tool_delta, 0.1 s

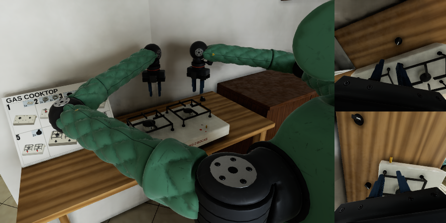R 142 449 1063, 0 100 0, 78 0 -63, 34. L -83 445 1029, 0 100 -1, 100 0 -7, 34. Camera 1408, -2 47 88, 100 5 0

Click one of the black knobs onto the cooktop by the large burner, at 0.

R549484502501500473500 L534521537500500514500
